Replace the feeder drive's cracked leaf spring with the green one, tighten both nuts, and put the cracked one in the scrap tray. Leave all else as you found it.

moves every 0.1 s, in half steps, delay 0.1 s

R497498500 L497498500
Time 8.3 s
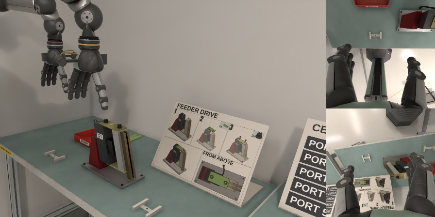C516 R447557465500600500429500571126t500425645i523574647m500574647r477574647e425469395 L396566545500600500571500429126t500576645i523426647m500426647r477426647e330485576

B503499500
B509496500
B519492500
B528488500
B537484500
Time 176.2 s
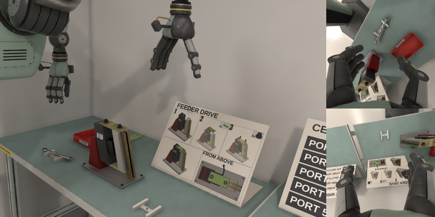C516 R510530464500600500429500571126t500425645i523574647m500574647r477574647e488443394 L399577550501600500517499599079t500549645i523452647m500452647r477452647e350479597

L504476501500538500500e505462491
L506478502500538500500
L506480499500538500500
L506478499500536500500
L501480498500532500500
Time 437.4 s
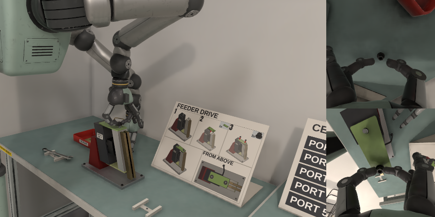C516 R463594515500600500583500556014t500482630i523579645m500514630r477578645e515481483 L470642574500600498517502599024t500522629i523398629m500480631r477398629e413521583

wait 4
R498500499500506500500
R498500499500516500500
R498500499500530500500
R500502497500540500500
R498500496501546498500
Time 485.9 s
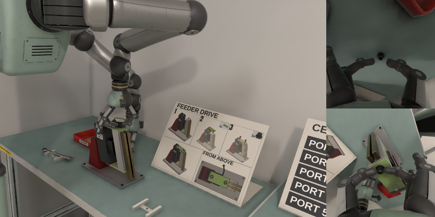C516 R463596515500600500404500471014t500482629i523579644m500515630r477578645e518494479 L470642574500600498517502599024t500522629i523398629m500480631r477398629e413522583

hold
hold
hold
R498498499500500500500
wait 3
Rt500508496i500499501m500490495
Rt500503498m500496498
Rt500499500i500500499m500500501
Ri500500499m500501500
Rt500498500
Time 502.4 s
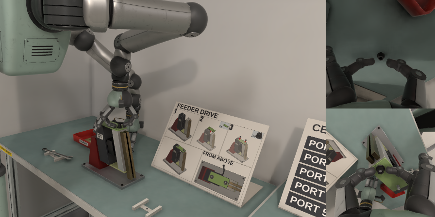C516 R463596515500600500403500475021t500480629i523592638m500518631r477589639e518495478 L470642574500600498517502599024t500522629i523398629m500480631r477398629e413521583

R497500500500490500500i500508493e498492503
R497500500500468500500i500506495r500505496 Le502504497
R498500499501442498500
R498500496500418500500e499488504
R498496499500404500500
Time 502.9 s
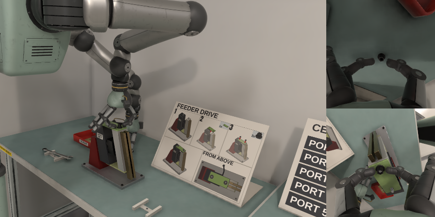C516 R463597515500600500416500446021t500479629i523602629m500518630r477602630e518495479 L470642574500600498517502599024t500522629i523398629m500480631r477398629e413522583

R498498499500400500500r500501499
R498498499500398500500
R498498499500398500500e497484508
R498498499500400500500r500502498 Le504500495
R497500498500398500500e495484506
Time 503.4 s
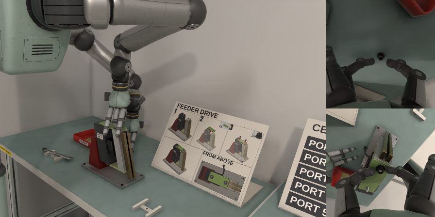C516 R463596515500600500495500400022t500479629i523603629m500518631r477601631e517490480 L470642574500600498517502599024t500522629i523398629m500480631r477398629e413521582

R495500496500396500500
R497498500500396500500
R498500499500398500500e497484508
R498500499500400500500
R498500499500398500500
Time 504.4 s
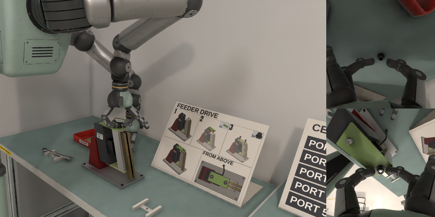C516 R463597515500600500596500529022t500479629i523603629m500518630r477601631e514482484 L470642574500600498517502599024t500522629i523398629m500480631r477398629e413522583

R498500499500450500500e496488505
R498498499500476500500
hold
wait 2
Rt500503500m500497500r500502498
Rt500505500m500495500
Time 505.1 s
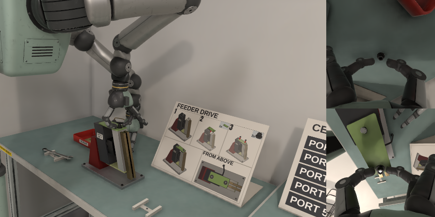C516 R464597515500600500582500557022t500479629i523603629m500518631r477601631e513479485 L470642574500600498517502599024t500522629i523398629m500480631r477398629e413522583

Rt500505500
Rt500504500m500496500r500502498
Rt500499500m500499500
Rt500502498i500498502m500494497r500501499
R498500499500506500500i500496503r500499500
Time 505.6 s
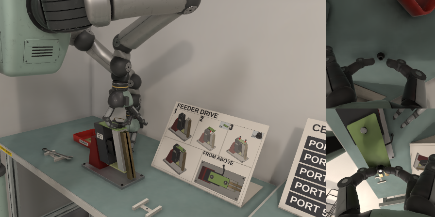C516 R464596515500600500583500556015t500483629i523603629m500516631r477600631e513479485 L470642574500600498517502599024t500522629i523398629m500480631r477398629e413522583

R497500498500518500500t500503498i500496504m500494497
R497500498500530500500r500499500
R497498498500544500500t500504498i500495504m500493497r500501499
R497498498500552500500i500496503m500492497r500501499
R496500499500554500500t500505497m500491496
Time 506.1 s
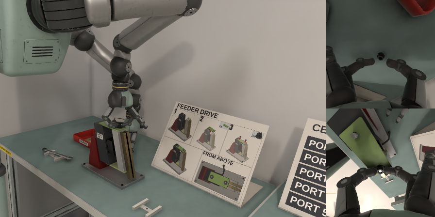C516 R464597515500600500595500532015t500483629i523597634m500515630r477595636e514480484 L470642574500600498517502599024t500522629i523398629m500480631r477398629e413522583

R496500499500554500500i500496503r500501499
R496500499500554500500t500506497i500495503m500490495r500501499
R494500498501552498500i500495503m500489495r500501499
R494498498501554498500i500495503m500488494r500501499e501506498
R496498499500554500500t500507496i500494503m500487494r500501499
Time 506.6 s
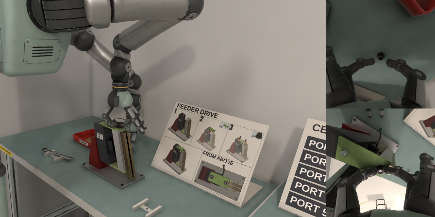C516 R464597515501600500598499482014t500483629i523590638m500515631r477591639e515483483 L470642574500600498517502599024t500522629i523398629m500480631r477398629e413522583

R496498499500554500500i500494504m500486493r500501499
R496498499502554501500t500508495i500494504
R496500499502554501500i500494503m500485492r500502499
R496500499500554500500m500486492r500502499
R497500500500554500500m500486493
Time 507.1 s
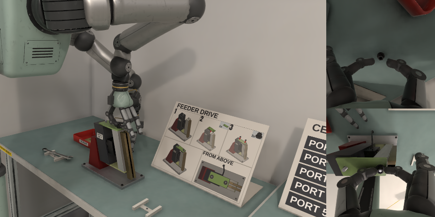C516 R463596515500600500577500437014t500483629i523582643m500515631r477588641e516486482 L470642574500600498517502599024t500522629i523398629m500480631r477398629e413522583

R497500500500554500500i500497501r500501499e502504501
R497500500500554500500m500487493
R497500500500554500500
R497500500501554498500t500507496r500497501
R497500500501554498500r500496502
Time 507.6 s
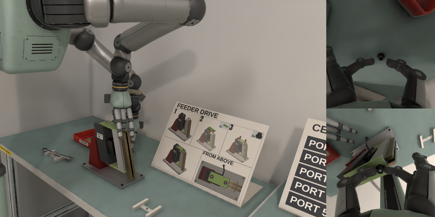C516 R463596515500600500537500407014t500483629i523578645m500515631r477589640e516487481 L470642574500600498517502599024t500522629i523398629m500480631r477398629e414521582

R498500499500556500500r500495503
R498500499500548500500r500494503
R498500499500532500500
R498500499500522500500
R498500499500518500500r500497501
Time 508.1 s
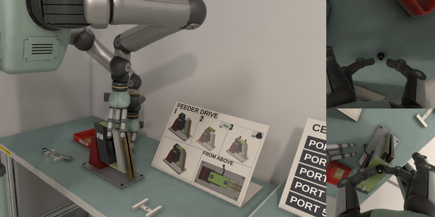C516 R463597515500600500497500400014t500483629i523578645m500515631r477581644e517490480 L470642574500600498517502599024t500522629i523398629m500480631r477398629e414521582

R498498499500518500500
R498498499500518500500
R498500499500518500500
R498500499500518500500e498496503
R498498499498518499500
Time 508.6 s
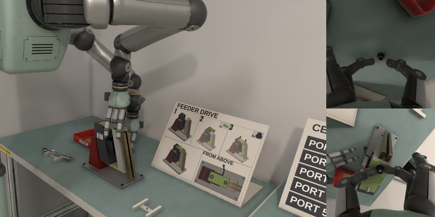C516 R463597515500600500480500402014t500482629i523578645m500515630r477578645e517491479 L470642574500600498517502599024t500522629i523398629m500480631r477398629e414521582

R498498499498518499500
R498500499500518500500
R498500499501518498500
R498498499501526498500t500508495m500488494r500499500
R497498500500540500500
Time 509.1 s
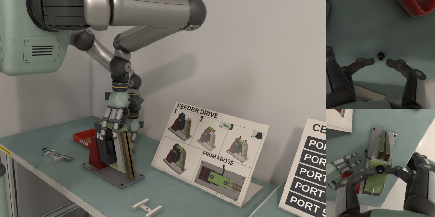C516 R463596515501600500463500407014t500482629i523578645m500514631r477578645e517491480 L470642574500600498517502599024t500522629i523398629m500480631r477398629e413521583

R497498500500542500500
R497498500500532500500
R498500499500522500500
R498500499500518500500
R498500499500518500500
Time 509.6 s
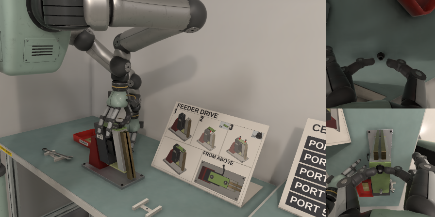C516 R463596515500600500437500422014t500482629i523578645m500515631r477577645e517492479 L470642574500600498517502599024t500522629i523398629m500480631r477398629e413521583

R498500499500518500500
R498500499500524500500
R497500500500540500500
R497500500500544500500
R498500499500532500500
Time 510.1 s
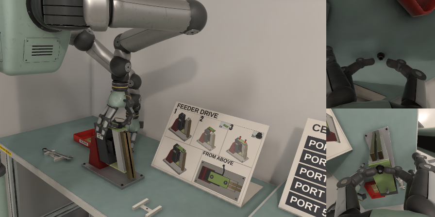C516 R463596515500600500419500442014t500482629i523578645m500515631r477577645e518494479 L470642574500600498517502599024t500522629i523398629m500480631r477398629e413521583

R498500499500522500500
R498500499501518498500
R498500499501518498500e499496502
R497500500500518500500 Le502504497
R497500500500520500500
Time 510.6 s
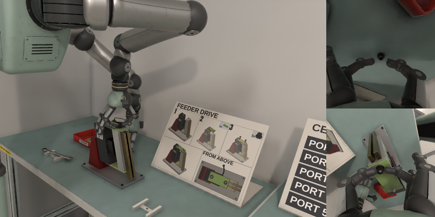C516 R463596515500600500408500460014t500483629i523578645m500515631r477577645e518494478 L470642574500600498517502599024t500522629i523398629m500480631r477398629e414521582

R497498500500524500500
R497500500500522500500
R497500500500514500500
hold
hold
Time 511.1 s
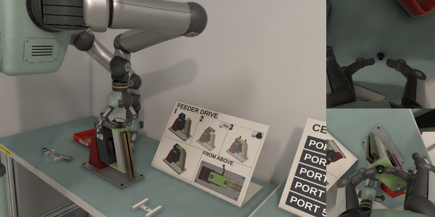C516 R463596515500600500403500475014t500482629i523578645m500515631r477577645e518495478 L470642574500600498517502599024t500522629i523398629m500480631r477398629e413521583

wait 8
Rt500504498m500493497
Rt500501500m500499500
Rt500499500m500501500
hold
Rt500498500m500502500
Rt500498500m500502500
Rt500495500i500506497m500505500r500506497
Rt500494500i500515492m500507500r500513493
Rt500495500i500517491r500518490
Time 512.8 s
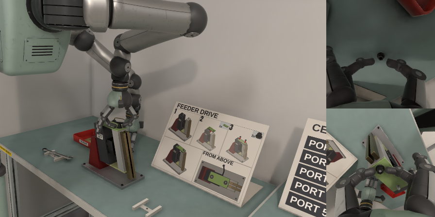C516 R463597515500600500403500475021t500479629i523580643m500518631r477579644e518495478 L470642574500600498517502599024t500522629i523398629m500480631r477398629e413521583

Ri500513492r500515491
Ri500511492r500510493
Ri500505496r500508494
Rr500507495
Ri500504496
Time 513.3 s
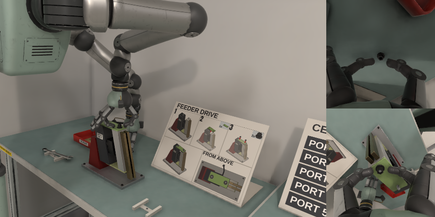C516 R463597515500600500403500475030t500475629i523599633m500523631r477599632e518495478 L470642574500600498517502599024t500522629i523398629m500480631r477398629e413521583

R498496499i500503497
R497494498i500503497
R497488498e499486502
R497482498e499474504
R498476499e496464505
R497470498e498458503
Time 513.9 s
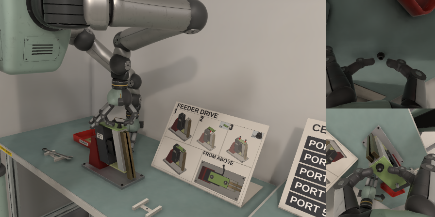C516 R463594515500600500403500475030t500475629i523599632m500523631r477602629e518492479 L470642574500600498517502599024t500522629i523398629m500480631r477398629e413521582

R496470499
R497482500
Ri500504496
hold
hold
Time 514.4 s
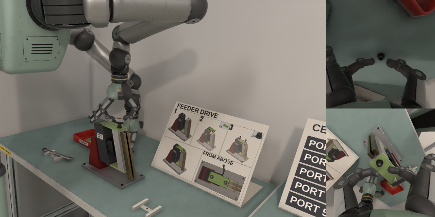C516 R463589515500600500403500475030t500475629i523599632m500523631r477602629e517486479 L470642574500600498517502599024t500522629i523398629m500480631r477398629e413521582

R504496495 Le499508504
R510494490500498500500
R520486480500496500500 L497500500
R529480472500496500500 L498500499
R543482460500494500500 L497504498
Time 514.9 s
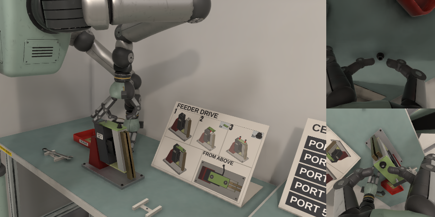C516 R466587512500600500404500474030t500475629i523599632m500523631r477602629e519485475 L470642574500600498517502599024t500522629i523398629m500480631r477398629e413522583

R554482453500494500500 L497504498
R555486449498492499500 L498504499
R550488448498490499500 L498504499
R549492444500490500500e512492410 L498504499
R548494441500490500500 L496504499e505506494
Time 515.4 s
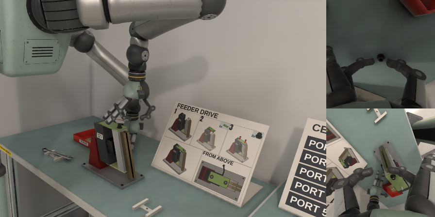C516 R480584499500600500406500466030t500475629i523599632m500523631r477602629e525483453 L470644574500600498517502599024t500522629i523398629m500480631r477398629e413523582

R548496441501490498500 L498504499
R547496440498490499500 L497504500
R548492441498490499500 L499500502
R543496438498490499500e482506405 L496504499
R540496435500490500500 L496504499
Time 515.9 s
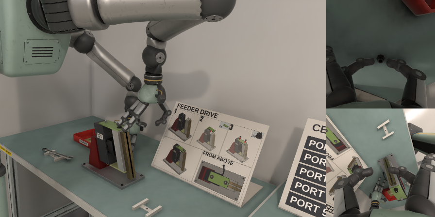C516 R494583483500600500410500457030t500475629i523599632m500523631r477602629e524484425 L470645574500600498517502599024t500522629i523398629m500480631r477398629e414524582

R536492434500490500500 L497504500
R533494442498492499500 L499502502
R527498455498494499500e478510447 L497504498
R519500472498496499500
R511500486 L497502500
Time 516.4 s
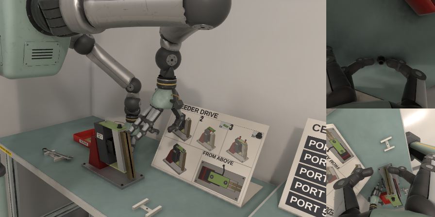C516 R504582468499600500413499450030t500475629i523599632m500523631r477602629e517488402 L470646573500600498517502599024t500522629i523398629m500480631r477398629e414525582

R503500492
hold
hold
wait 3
R496498502
hold
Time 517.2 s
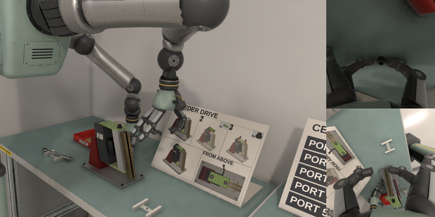C516 R505582467500600499413500450030t500475629i523599632m500523631r477602629e515489399 L470647574500600498517502599024t500522629i523398629m500480631r477398629e414526581

hold
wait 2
L498500499
L498502499
L497502500
L497502500
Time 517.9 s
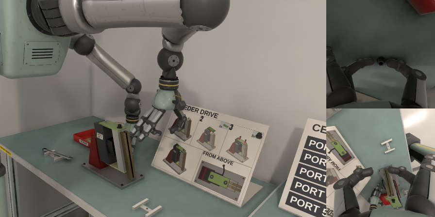C516 R505582467500600499413500450030t500475629i523599632m500523631r477602629e516489399 L470647574500600498517502599024t500522629i523398629m500480631r477398629e414526581

hold
L497502498
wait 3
Lt500497500m500503500
Lt500495500m500505500
hold
